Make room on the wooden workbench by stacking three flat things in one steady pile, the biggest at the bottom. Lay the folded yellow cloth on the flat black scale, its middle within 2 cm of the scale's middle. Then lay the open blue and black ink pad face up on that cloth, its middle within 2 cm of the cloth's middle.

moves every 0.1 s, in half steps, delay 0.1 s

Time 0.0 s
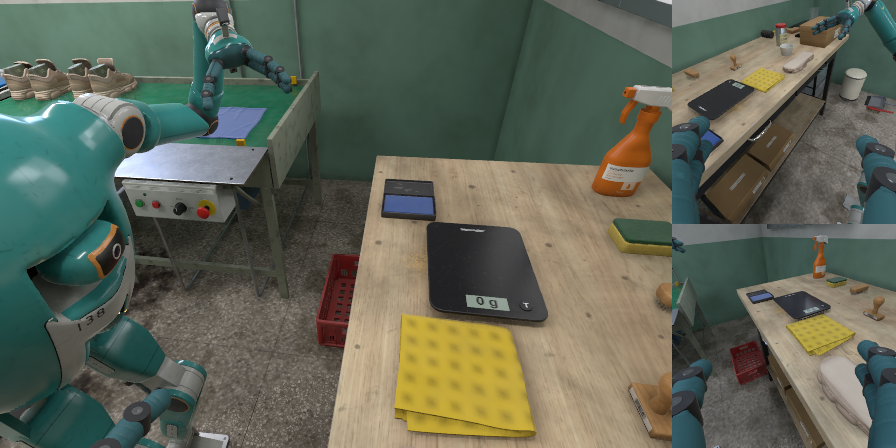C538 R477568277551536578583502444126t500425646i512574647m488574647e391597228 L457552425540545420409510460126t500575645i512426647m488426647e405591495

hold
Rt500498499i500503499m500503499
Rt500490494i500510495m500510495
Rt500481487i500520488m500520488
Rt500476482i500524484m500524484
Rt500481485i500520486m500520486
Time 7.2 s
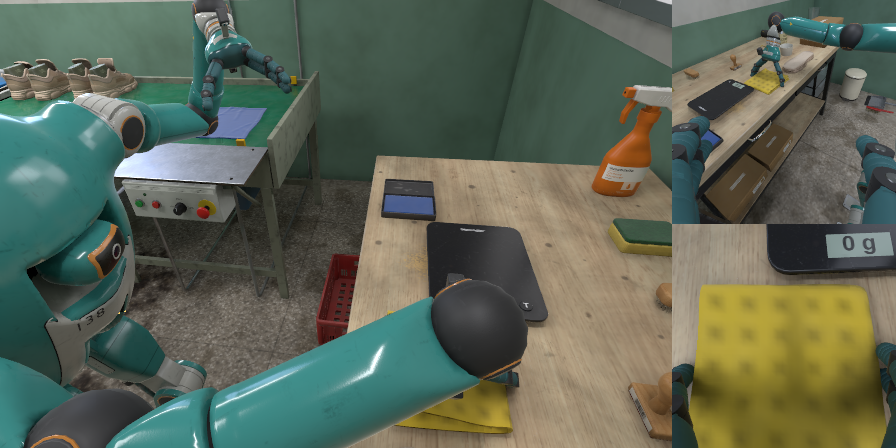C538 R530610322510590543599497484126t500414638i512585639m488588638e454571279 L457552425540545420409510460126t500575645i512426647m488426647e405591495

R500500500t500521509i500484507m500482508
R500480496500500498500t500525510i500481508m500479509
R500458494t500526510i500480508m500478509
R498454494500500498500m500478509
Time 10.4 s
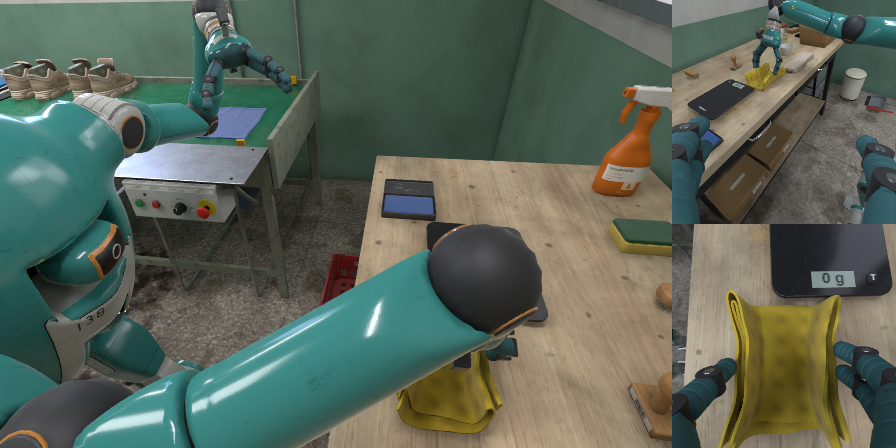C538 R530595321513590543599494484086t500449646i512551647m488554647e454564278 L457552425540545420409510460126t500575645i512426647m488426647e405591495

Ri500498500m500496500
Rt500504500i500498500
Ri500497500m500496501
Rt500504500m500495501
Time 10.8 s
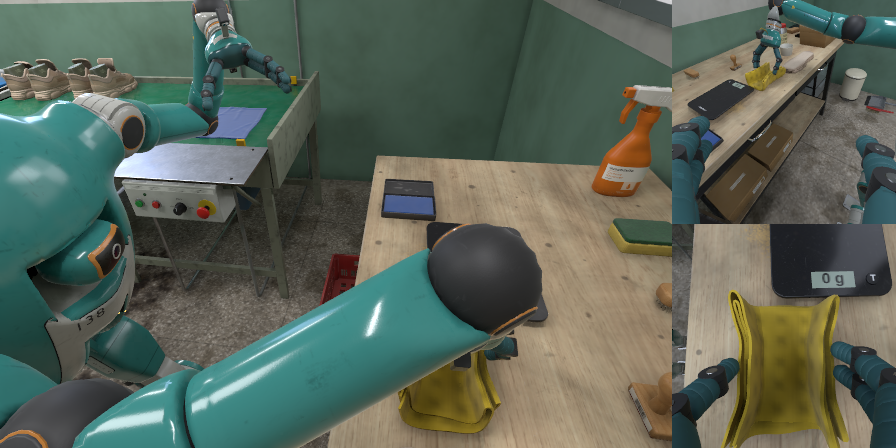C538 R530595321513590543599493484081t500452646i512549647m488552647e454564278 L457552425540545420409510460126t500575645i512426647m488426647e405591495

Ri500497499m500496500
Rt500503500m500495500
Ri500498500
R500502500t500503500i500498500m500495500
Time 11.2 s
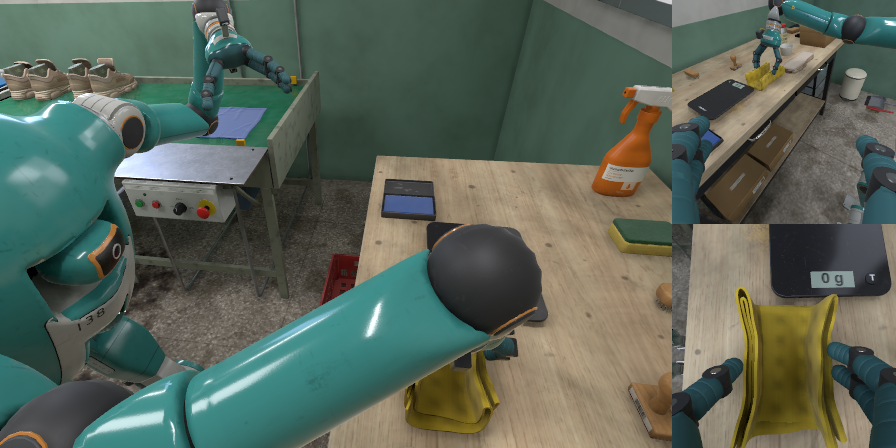C538 R530595321513590542599493484076t500455646i512546647m488551647e454565278 L457552425540545420409510460126t500575645i512426647m488426647e405591495

R500500498t500503500i500498500m500495500
R500498500t500504500i500497500m500495500
Rt500506499i500494500m500493500
Rt500507499i500493500m500493500
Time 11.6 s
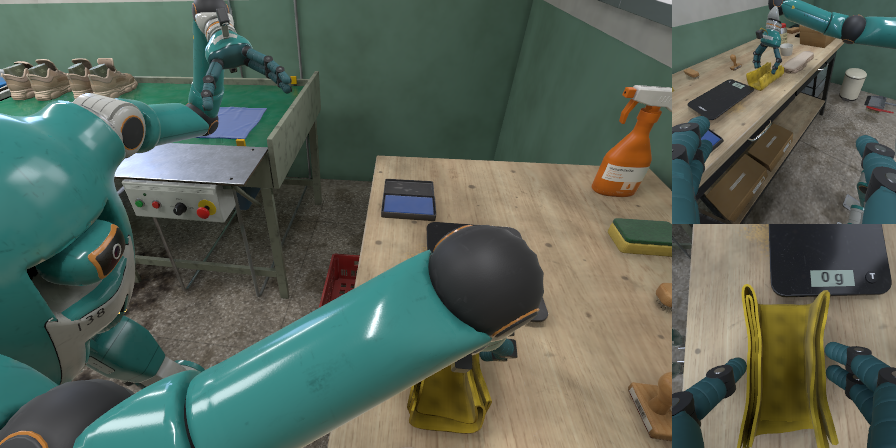C538 R530595320513590542599494484068t500459646i512543647m488545647e454564278 L457552425540545420409510460126t500575645i512426647m488426647e405591495

Rt500501500i500499500m500499500
Rt500509499i500492499m500492499
R500508500t500512498i500489499m500489499
R500516500t500509499i500492499m500492499
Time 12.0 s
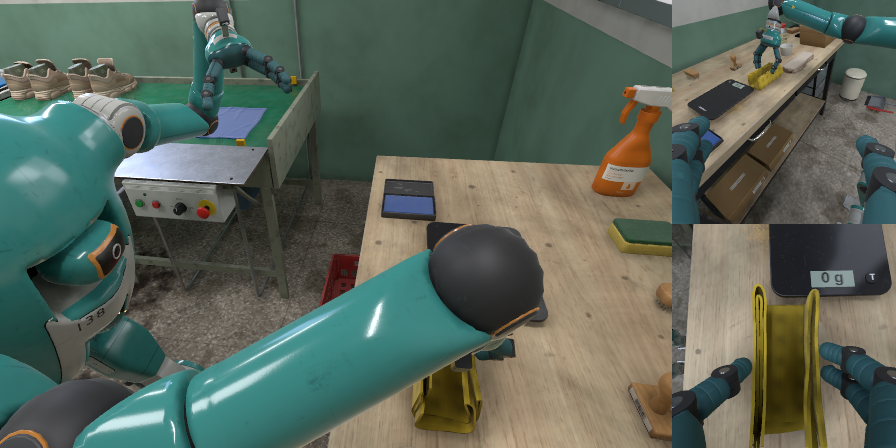C538 R530596320513590542599494484047t500470644i512533646m488535646e454565278 L457552425540545420409510460126t500575645i512426647m488426647e405591495

R500522500t500501500i500498500m500496500
R500522500t500495501i500503500m500501500
R500520500t500493501i500504501m500502501
R498516500t500494501i500504501m500503501
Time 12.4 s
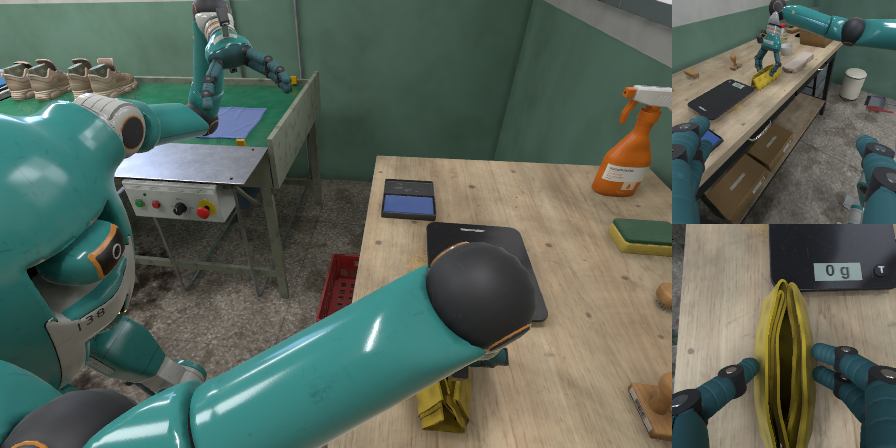C538 R530600321513590543599494484051t500466645i512534646m488535646e453567277 L457552425540545420409510460126t500575645i512426647m488426647e405591495

hold
R500504498t500506500i500496500m500498500
Rt500506500
Rt500501500i500498500
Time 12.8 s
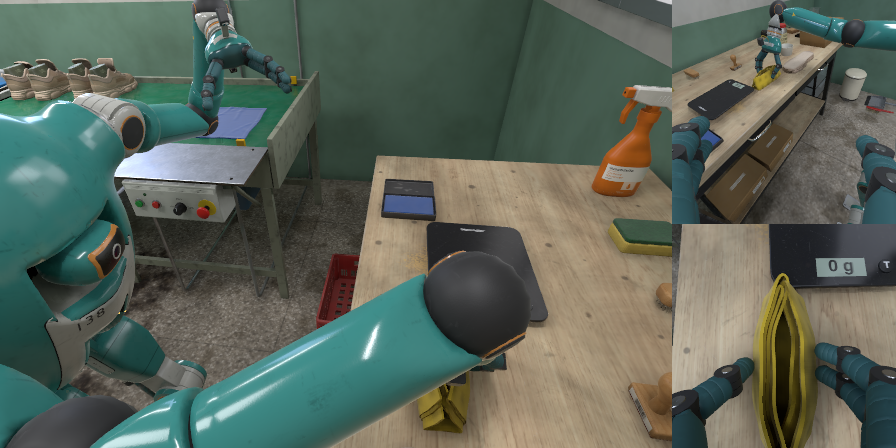C538 R530601320513590543599493484048t500468645i512532647m488535647e453568277 L457552425540545420409510460126t500575645i512426647m488426647e405591495

R500502500t500502500i500499500
R500510500t500498500i500503500m500502500
R500522500t500491500i500509500m500507500
R500528500500500502500t500486500i500513500m500511500
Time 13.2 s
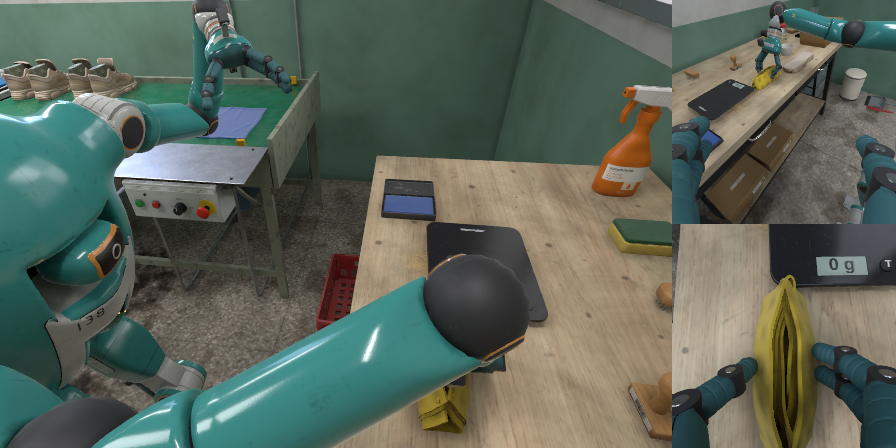C538 R530604320513590543599494484058t500463645i512537647m488540647e453569277 L457552425540545420409510460126t500575645i512426647m488426647e405591495

R502530500t500487500i500512500m500509500
R502522500t500490500m500506500
R500514500t500493500i500504500
R500506500t500498500m500501500
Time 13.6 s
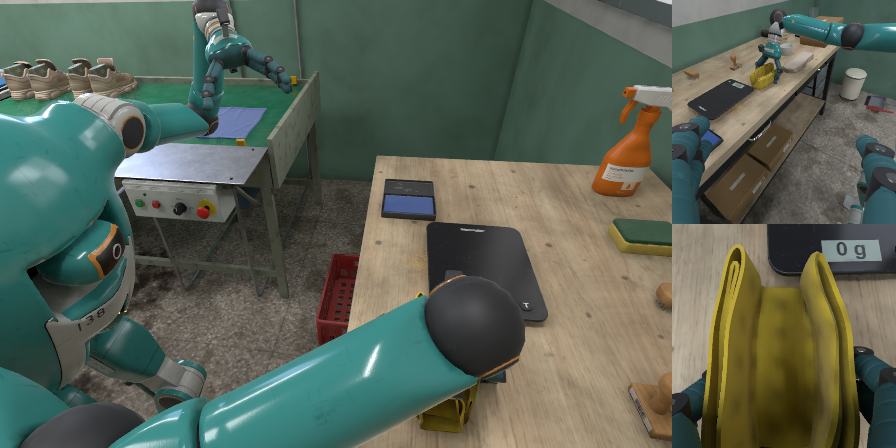C538 R530607320512590543599494484079t500451645i512547647m488547647e453571277 L457552425540545420409510460126t500575645i512426647m488426647e405591495

Rt500501500
Rm500499500
Rt500506500i500497500m500496500
Rt500510500i500493500m500493500
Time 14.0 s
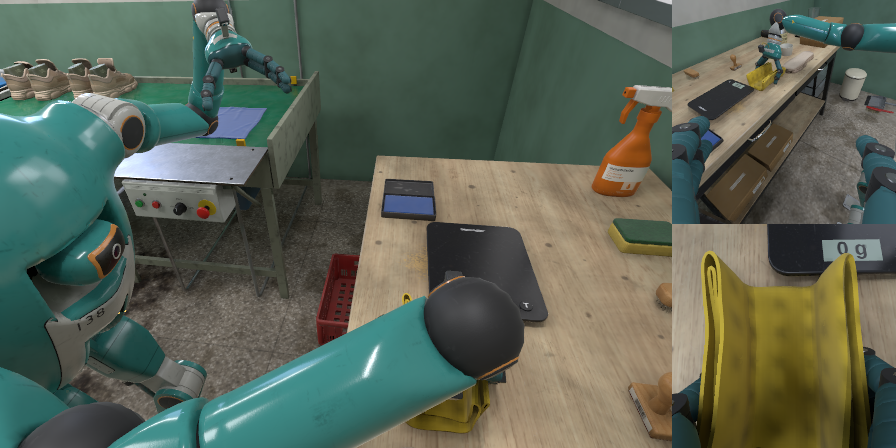C538 R530607320512590543599494484077t500453645i512547647m488546646e453571277 L457552425540545420409510460126t500575645i512426647m488426647e405591495

Rt500519498i500487499m500486499
Rt500525496i500481498m500481498
Ri500482498
Rt500526495i500479497m500478497
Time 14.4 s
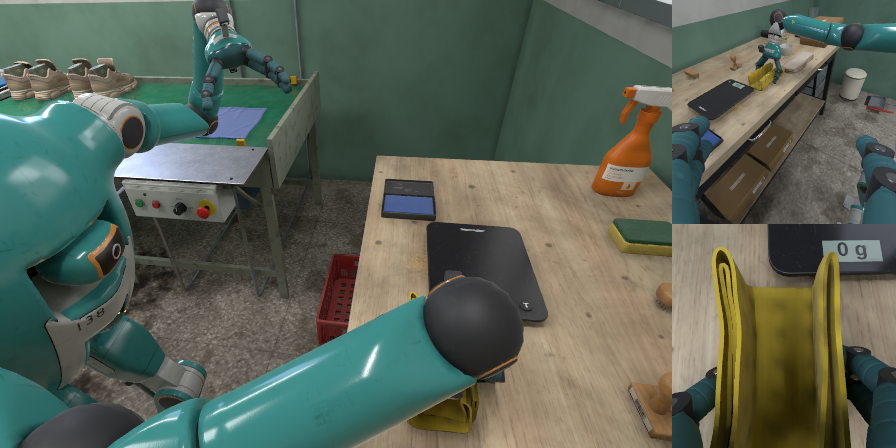C538 R530607321512590543599494484066t500458645i512540646m488542646e453571277 L457552425540545420409510460126t500575645i512426647m488426647e405591495

Rt500527495i500482498m500477497
R502510498t500526494i500485499m500479497
R502508498
R502508500
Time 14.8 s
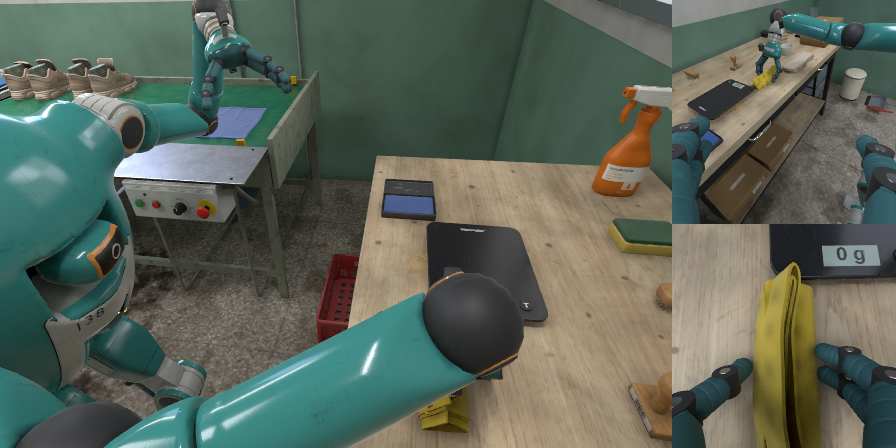C538 R530606321512589543599494484051t500467644i512534646m488537646e453570277 L457552425540545420409510460126t500575645i512426647m488426647e405591495

Rt500522495i500483497m500476495
R500508500
hold
hold
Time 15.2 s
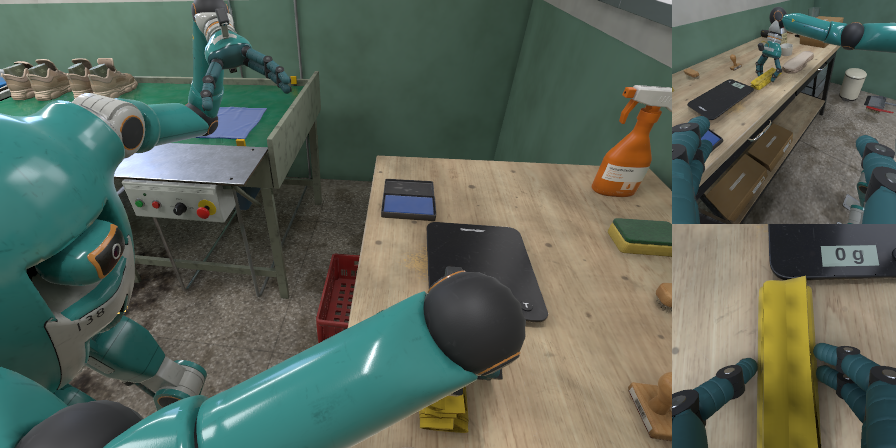C538 R530606321512589543599494484051t500467644i512534646m488537647e453570277 L457552425540545420409510460126t500575645i512426647m488426647e405591495

R500514500t500516496i500487498m500482496
R500518500t500506499i500496499m500494499
Rt500499500i500501500m500501500
Rt500498500i500502500m500502500
